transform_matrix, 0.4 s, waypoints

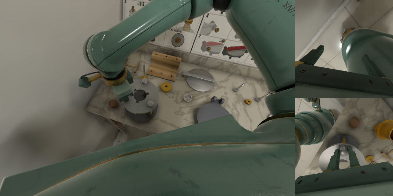R 341 20 966, 0 -1 -100, 96 27 0, 24. L 119 235 468, 0 0 -100, 0 -100 0, 110. Base. Head -15 64. Camera 127 -16 1351, 42 -11 -90, -26 -97 0
right matrix: -0.272 0.962 0.001 0.341 0.962 0.272 -0.010 0.020 -0.010 -0.002 -1.000 0.966; gripper: 0.024
left matrix: 1.000 0.001 -0.002 0.119 0.001 -1.000 0.000 0.235 -0.002 0.000 -1.000 0.468; gripper: 0.110
base: 0.000 0.000 0.000
head: -0.261 1.116

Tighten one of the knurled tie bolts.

right matrix: 0.017 1.000 -0.002 0.340 1.000 -0.017 -0.010 0.020 -0.010 -0.002 -1.000 0.966; gripper: 0.020
left matrix: 1.000 0.000 -0.001 0.118 0.000 -1.000 0.000 0.235 -0.001 0.000 -1.000 0.468
head: -0.261 1.114
